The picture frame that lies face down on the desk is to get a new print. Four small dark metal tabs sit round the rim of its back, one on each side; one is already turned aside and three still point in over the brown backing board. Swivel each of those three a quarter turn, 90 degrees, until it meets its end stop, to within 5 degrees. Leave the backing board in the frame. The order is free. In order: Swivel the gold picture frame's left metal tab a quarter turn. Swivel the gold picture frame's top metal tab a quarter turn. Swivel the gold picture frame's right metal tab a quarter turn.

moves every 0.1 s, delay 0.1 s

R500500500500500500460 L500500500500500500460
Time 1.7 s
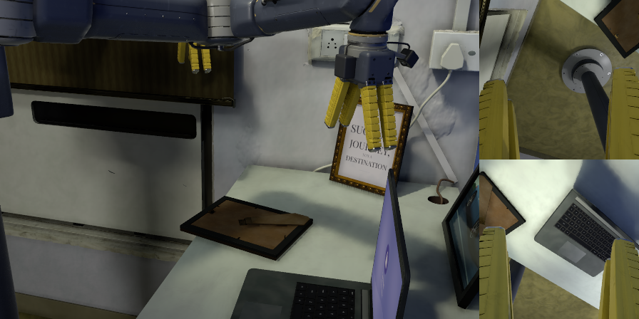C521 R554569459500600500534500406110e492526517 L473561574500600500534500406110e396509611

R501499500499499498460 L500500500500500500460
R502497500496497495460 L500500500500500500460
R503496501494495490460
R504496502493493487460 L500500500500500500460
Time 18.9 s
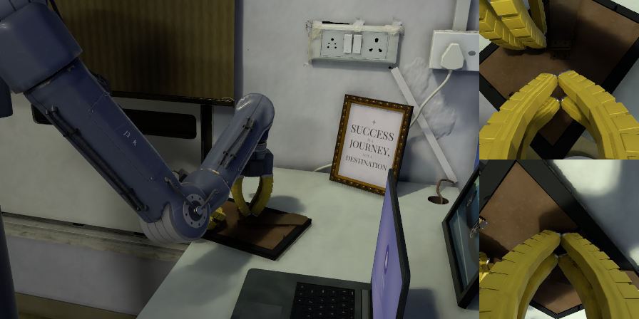C521 R509638525497600494598504518000e475604455 L492636511574565519526500403000e405578572

R502496504
R502495504
R501496503
R501498502
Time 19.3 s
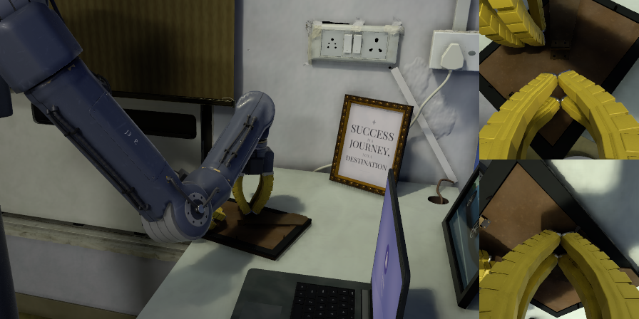C521 R510637526497600495598504518000e476604455 L492636511574565519526500403000e405578572

R499500499
R497502496500500500500
R497505496
R499506498
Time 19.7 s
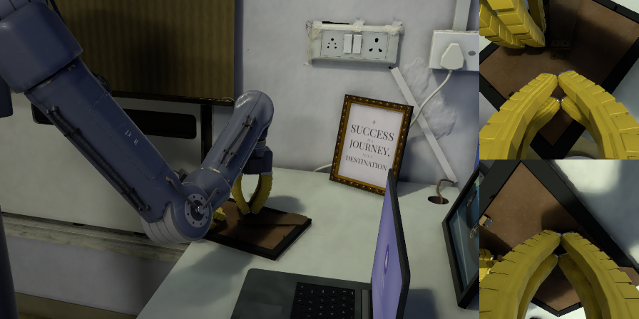C521 R509637525497600495598504518000e476604454 L492636511574565519526500403000e405578572

R502505502
R503502504
R503499505
R503498504
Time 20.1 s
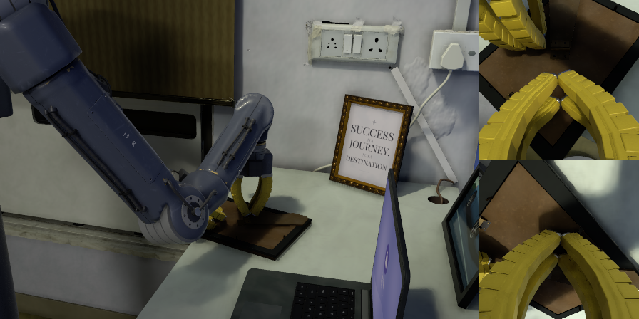C521 R509638525497600495598504518000e474605455 L492636511574565519525500403000e405578572

R503497503
R502497503
R502497503
R502497504
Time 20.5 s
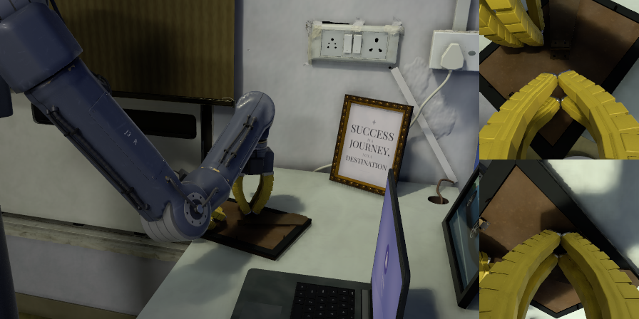C521 R510637526497600494598504518000e475604456 L492636511574565519526500403000e405578572

R502498504
R502499504
R503499504
R503499505
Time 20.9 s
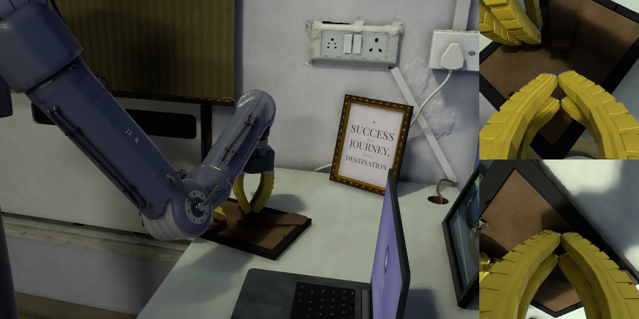C521 R510637527497600494598504518000e476603457 L492636511574565519525500403000e405578572

R503499504
R502498502
R499495496
R496492489
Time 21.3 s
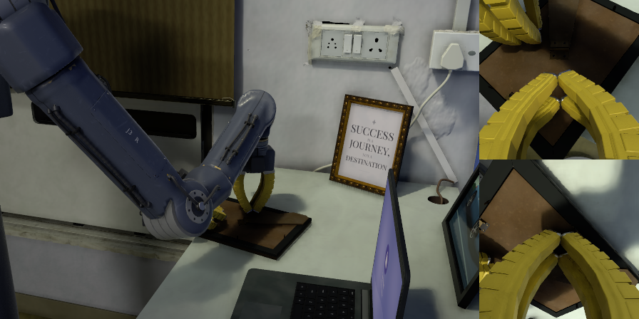C521 R510636527497600494598504518000e476603457 L492636511574565520526500403000e405578572

R502489482
R511488477
R518489475
R519493474
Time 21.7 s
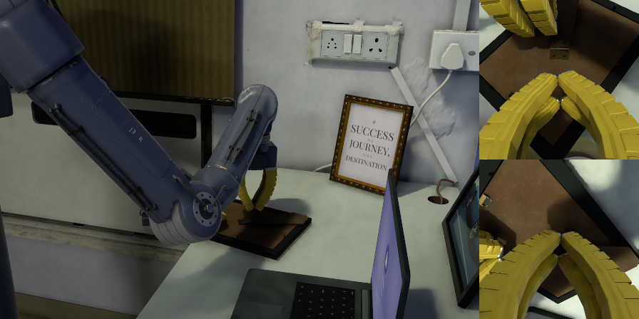C521 R512631520497600495598503518000e480602450 L492636511574565519526500403000e405578572

R517498476
R514502480
R509503489
hold
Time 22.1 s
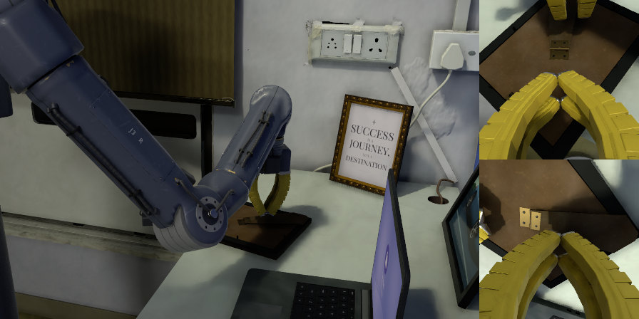C521 R518631511497600495598504518000e483600442 L492636511574565519526500403000e405578572

R501500500
hold
R501499499 L497520500
R501494498502500499500e502499493 L497514500
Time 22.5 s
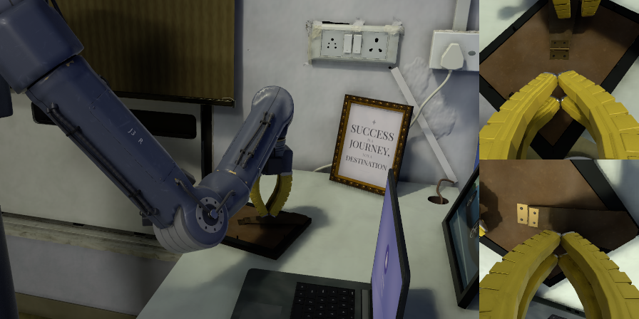C521 R519631510497600495598504518000e483600441 L492636511574565519526500403000e405578572

R501486496505500497500e502499488 L497506500
R501481494506500496500e501500486 L498500500
R501479493506500496540 L499493500
R502479492506500497540 L498484500
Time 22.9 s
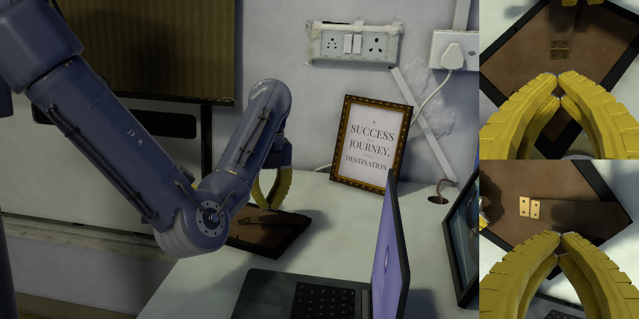C521 R519625509501600501598498518000e484600437 L491635511573565520526500403000e405578572

R501480492507500497540 L494474500500500500540e501493508
R501480492507500497540 L482468503500500500540e495493515
R501480491506500496540 L470467507500500500540e487497520
R501481489506500496540 L461467510500500500540e481502522
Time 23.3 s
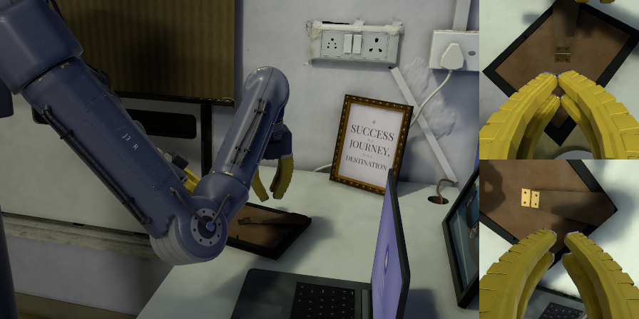C521 R520616505506599511598492518016e483601432 L486624512573566519525500403004e404576575

R501482488506500496540 L457468511500500500540e478504521
R501486489506500497540 L453472512500500500540e475507519
R501490491506500497540 L453476513501499500540e473510517
R501495495505500497540 L457483511501499500540e474511513
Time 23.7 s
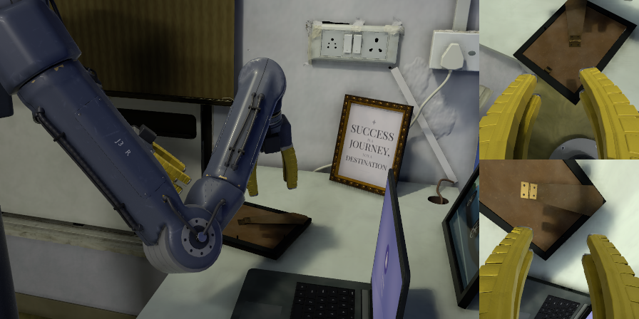C521 R520609501511597520598485517070e481602427 L468612516573566518525499403056e395577585

R500498498504500497533 L466490509501499500540e478510509
R500500500 L480496505500499500533
L493499502
L500500500
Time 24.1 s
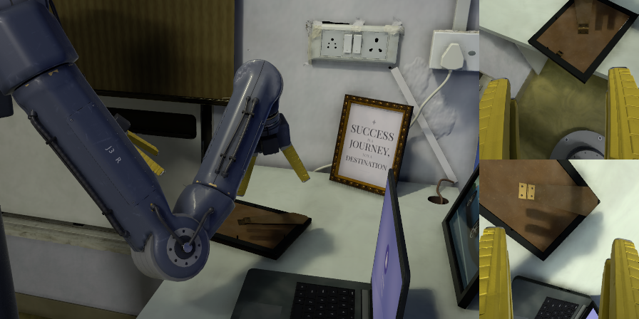C521 R520608500514596525597481516110e476605427 L456608519573566519525500403109e386580589

hold
hold
hold
L500500500
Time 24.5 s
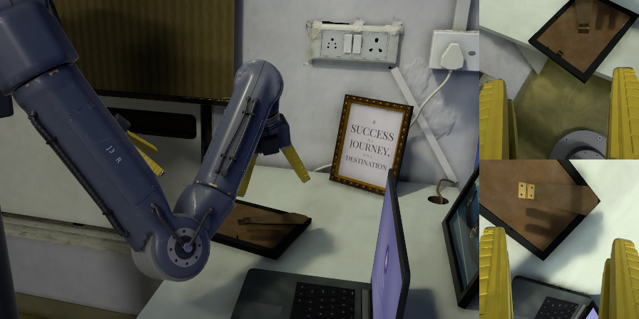C521 R520608500514596525597481516110e476605427 L456608519573566519526500403110e386581589

hold
hold
hold
hold
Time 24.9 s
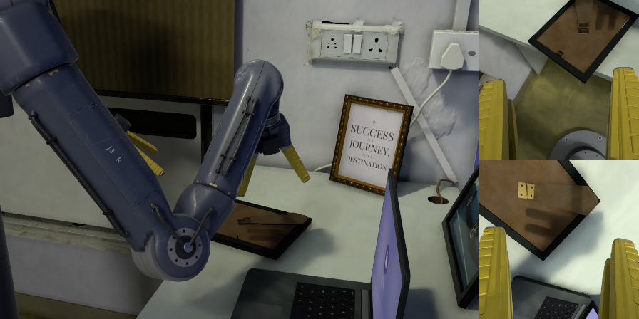C521 R520608500514596525597481516110e476605427 L456608519573566519526500403110e386581588

done
